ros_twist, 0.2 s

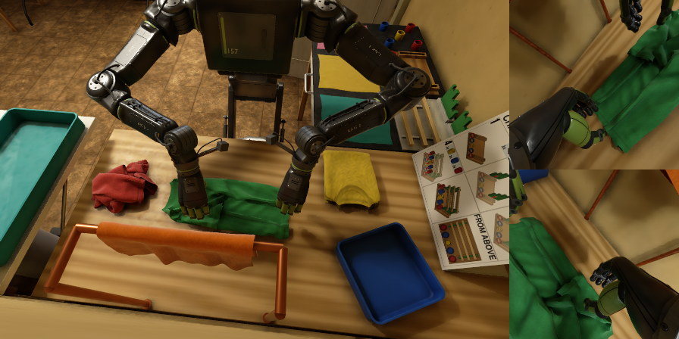R 535 -89 98, -8 -2 -100, 95 29 -9, 35, tips 15 22 124, 21 72 125, 4 72 125, -12 73 121, -28 75 109. L 490 158 89, -13 4 -99, -94 32 13, 35, tips 15 -22 124, 21 -72 125, 4 -72 125, -13 -73 121, -27 -75 110. Base. Camera 830 92 812, -51 -5 -86, -10 100 0

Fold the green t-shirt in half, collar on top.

right_twist: {linear: {x: 0.041, y: 0.078, z: 0.016}, angular: {x: 0.02, y: -0.09, z: 0.44}}
right_gripper: {position: 0.035}
right_thumb: {thumb_x: 0.000, thumb_y: 0.000, thumb_z: 0.000}
right_index: {index_x: 0.000, index_y: 0.000, index_z: 0.000}
right_middle: {middle_x: 0.000, middle_y: 0.000, middle_z: 0.000}
right_ring: {ring_x: 0.000, ring_y: 0.000, ring_z: 0.000}
right_little: {little_x: 0.000, little_y: 0.000, little_z: 0.000}
left_twist: {linear: {x: -0.025, y: 0.025, z: 0.015}, angular: {x: -0.04, y: -0.13, z: -0.30}}
left_gripper: {position: 0.035}
left_thumb: {thumb_x: 0.000, thumb_y: 0.000, thumb_z: 0.000}
left_index: {index_x: 0.000, index_y: 0.000, index_z: 0.000}
left_middle: {middle_x: 0.000, middle_y: 0.000, middle_z: 0.000}
left_ring: {ring_x: 0.000, ring_y: 0.000, ring_z: 0.000}
left_little: {little_x: 0.000, little_y: 0.000, little_z: 0.000}
cmd_vel: {linear: {x: 0.000, y: 0.000}, angular: {z: 0.00}}
